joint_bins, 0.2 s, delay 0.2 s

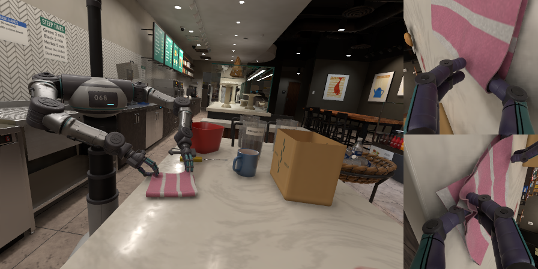R joints 73 7 74 69 28 18 -121, 449 92 889, 55 63 -54, 36 41 84, 0, tips 0 -5 97, 8 1 97, -8 1 98. L joints 74 48 76 80 26 13 -116, 497 201 893, 77 -31 -56, -52 21 -83, 9, tips 0 10 96, 8 -10 97, -8 -10 97. Torso joints 368. Camera 1007 -164 1176, -76 61 -22, 61 79 8

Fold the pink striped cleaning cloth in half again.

128 128 128 128 128 128 128 0 128 128 128 128 128 128 128 128 128 129 128 126 129 129 129 128 0 128 130 131 128 127 130 128 128 130 128
